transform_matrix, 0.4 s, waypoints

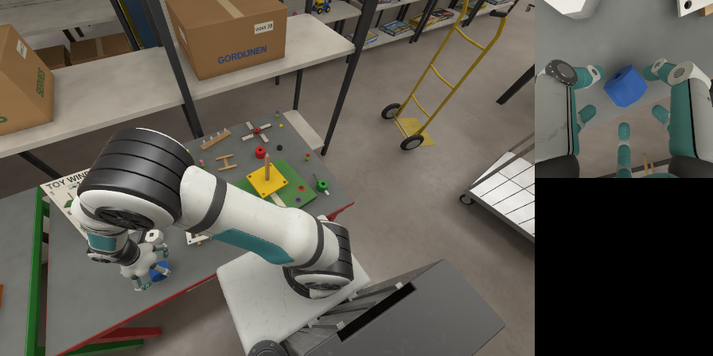R 329 426 88, 0 0 -100, -99 -12 0, 84, tips 0 -50 146, 47 -15 146, 29 40 146, -29 41 146, -47 -15 146. Base. Camera 4 157 888, 49 -26 -83, -46 -89 0
matrix: 0.123 -0.992 -0.004 0.329 -0.992 -0.123 -0.003 0.426 0.003 0.005 -1.000 0.088; gripper: 0.084; thumb: 0.000 -0.050 0.146; index: 0.047 -0.015 0.146; middle: 0.029 0.040 0.146; ring: -0.029 0.041 0.146; little: -0.047 -0.015 0.146
base: 0.000 0.000 0.000

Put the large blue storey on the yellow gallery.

matrix: 0.132 -0.991 -0.001 0.325 -0.991 -0.132 0.003 0.426 -0.003 0.000 -1.000 0.048; index: 0.047 -0.016 0.146; middle: 0.030 0.041 0.146; ring: -0.030 0.041 0.146; little: -0.048 -0.016 0.146
